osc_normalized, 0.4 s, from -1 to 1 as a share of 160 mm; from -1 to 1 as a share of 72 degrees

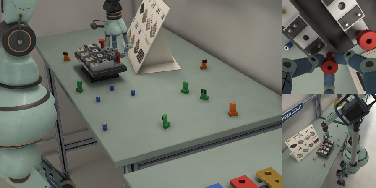R 349 7 106, 0 0 -100, 94 34 -1, 19, tips 0 -16 146, 16 7 146, -15 9 146. Base. Camera -180 -1578 724, 33 84 -43, 92 -39 -6

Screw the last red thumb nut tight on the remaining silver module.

[-0.005, 0.002, -0.001, 0.001, -0.003, -0.664, 0.94, 0.000, 0.000, 0.000, -0.009, 0.008, 0.006, -0.006, 0.001, 0.006, 0.000, 0.000, 0.000]
